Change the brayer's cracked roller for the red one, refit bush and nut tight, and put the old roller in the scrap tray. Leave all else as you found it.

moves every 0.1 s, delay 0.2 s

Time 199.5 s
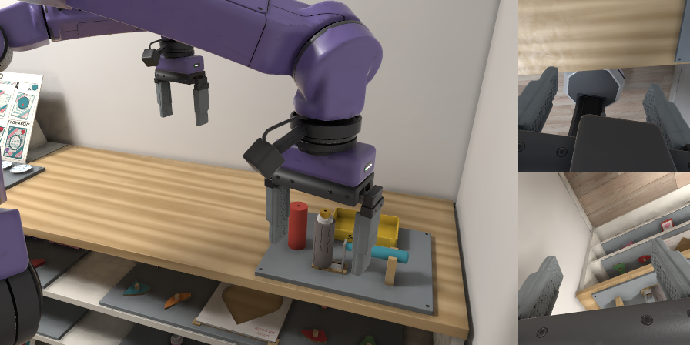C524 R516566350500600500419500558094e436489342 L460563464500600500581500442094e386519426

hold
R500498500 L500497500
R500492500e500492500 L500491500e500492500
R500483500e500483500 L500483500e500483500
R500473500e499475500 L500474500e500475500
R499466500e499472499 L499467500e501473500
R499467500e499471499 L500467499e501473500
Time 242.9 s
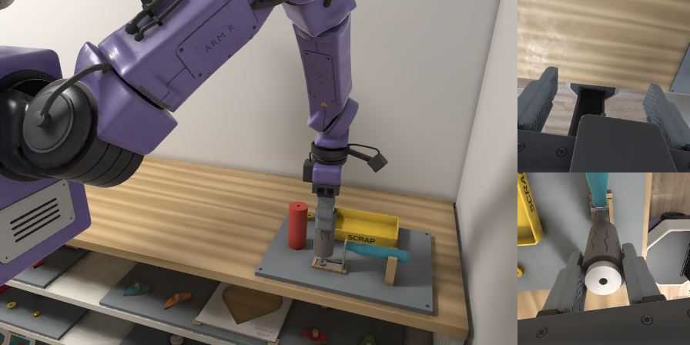C524 R531601426501600500475500403039e507487372 L448538502500600499591500459094e383494451

R499451500
R500468500
hold
hold
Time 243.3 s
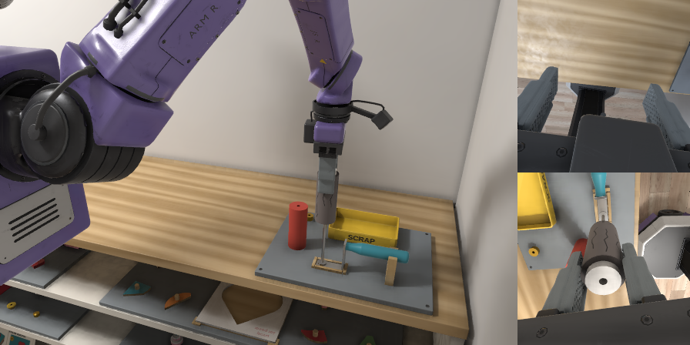C524 R531582426501600500475500403039e502479364 L448538502500600499591500459094e383494451

R500498500
hold
hold
hold
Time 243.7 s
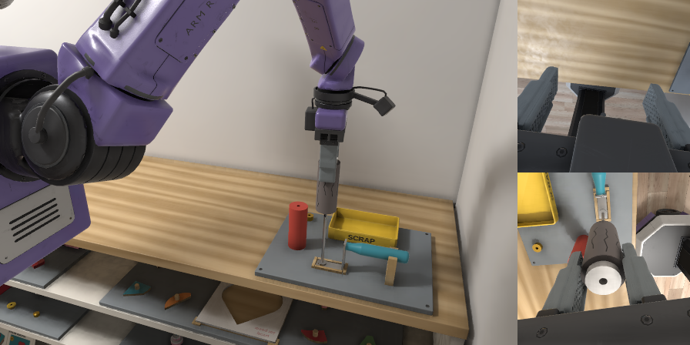C524 R531578426500600500475500403039e501478363 L448538502500600499591500459094e383494451

R488498499
R475499498
R457507498
R445520497
R447538498
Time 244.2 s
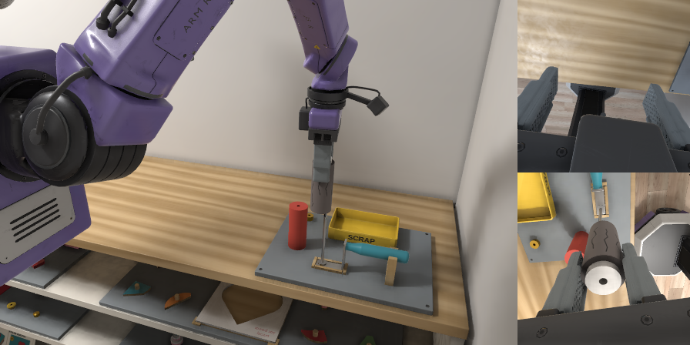C524 R527578426501600500475500403039e499476363 L448538502500600499591500459094e383494451

R459554498
R476566499
R489570500
R497559500
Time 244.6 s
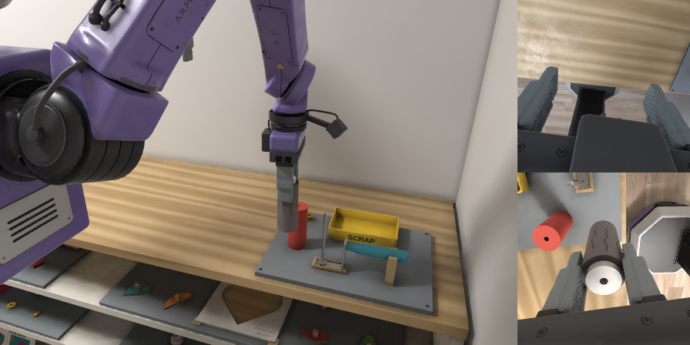C524 R511590425501600499475500403039e495474368 L448538502500600500591500459094e383494450

R500544500
R500527499
R499516499501500500523
hold
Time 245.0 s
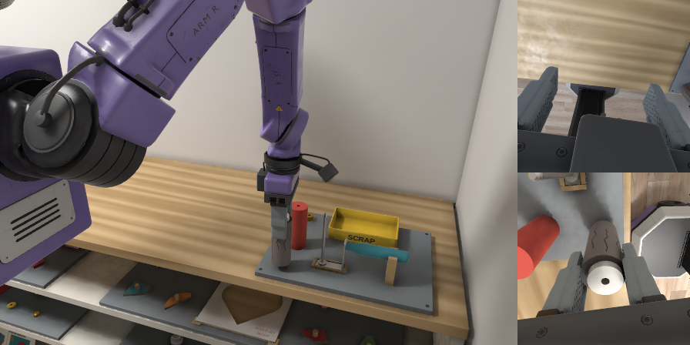C524 R510609425500600499475499403039e499482381 L448538502500600500591500459094e383494450

R500503500
hold
hold
hold
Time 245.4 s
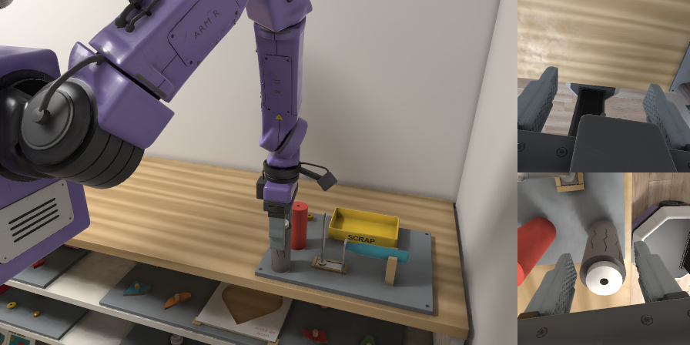C524 R510612425500600500475500403062e500485384 L448538502500600500591500459094e383494450

R500488500
R500474500
R500457500
R501448502
R507453514
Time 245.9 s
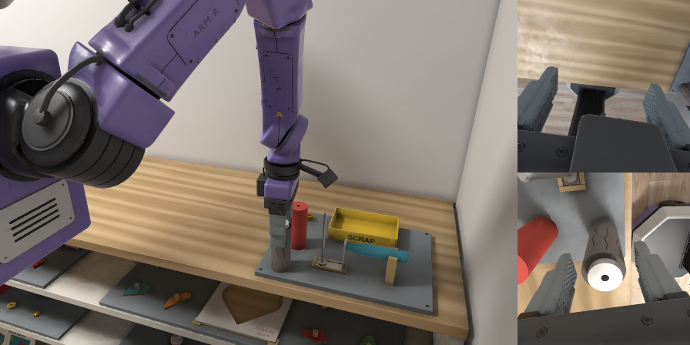C524 R510609425500600500475500403062e500483382 L448538502500600499591500459094e383494451

R515467528499500500500
R522492542
R525512547
R521524541
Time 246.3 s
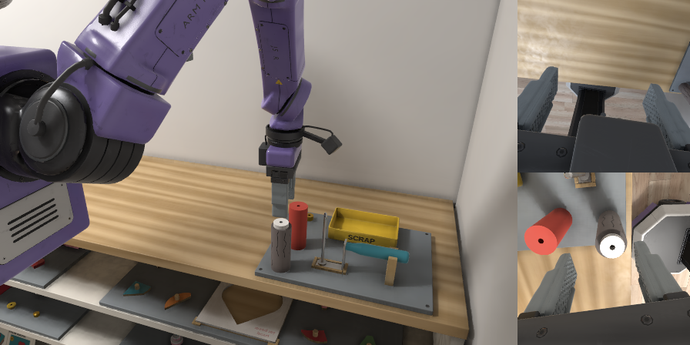C524 R512594429501600500475501403062e497478374 L448538502500600500591500459094e383494451

R516526530
R509518517
hold
hold
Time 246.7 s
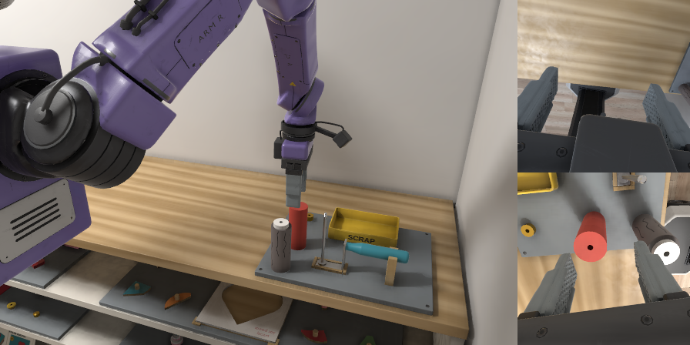C524 R519599442500600499475499403062e501486384 L448538503500600499591500459094e383494451

hold
R500501500
hold
R500508501
